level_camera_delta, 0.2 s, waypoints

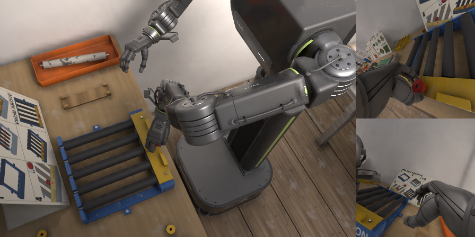R -87 924 688, -19 75 -64, -77 -51 -37, 50, tips 12 8 105, 20 70 106, 5 71 105, -9 33 56, -18 33 50. L -10 1025 469, 0 100 0, 37 0 93, 26, tips 12 -21 104, 20 -60 105, 4 -58 104, -8 -36 47, -18 -35 43. Base. Camera 1905, 6 88 48, 100 -7 0

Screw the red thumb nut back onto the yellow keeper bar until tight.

R500500500500500500501t500500500i500500500r500500500l500501500 L499502499500554500485t503477492i498512497m500510497r500500500l501501501 B500500500
